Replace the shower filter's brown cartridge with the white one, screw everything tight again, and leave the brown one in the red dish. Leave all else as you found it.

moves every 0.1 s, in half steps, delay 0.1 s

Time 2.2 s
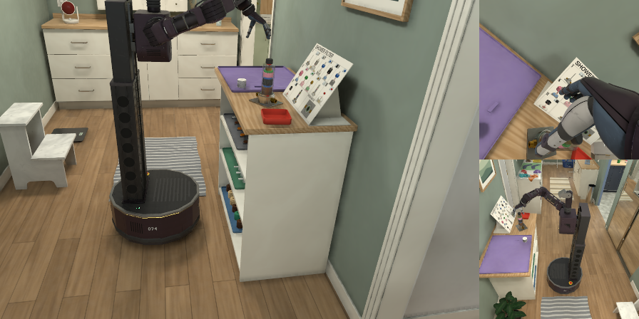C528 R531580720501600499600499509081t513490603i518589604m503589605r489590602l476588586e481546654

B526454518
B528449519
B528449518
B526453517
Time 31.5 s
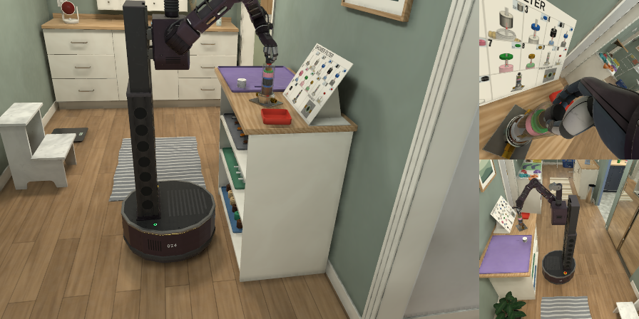C528 R542600691500600499559499420024t514522604i520558605m505560605r492534553l482533548e499524657

R494496501500388500500t502528488i498485495r500500498
R492496502500374500500t502530487i498484495r500500498l500500498e499520375
R493496504501370502500t502529487i498485495r500500498l500500498e518570343
R494496501503370501500t502528488r500500498e513592344
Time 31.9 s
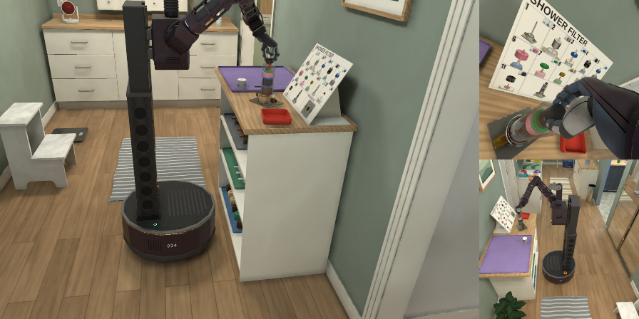C528 R542600691500600499599500489024t513523604i520558605m505561605r492534550l482533545e499528635

R495496498502376499500t502523491i499488497m499488496r500500498l500500498
R496496500501386497500t501520493i499489498r500501498l500501498
R496496500502394499500t500518494i499491498m500489497
R497496502503400501500t500516495m500490497e498546460
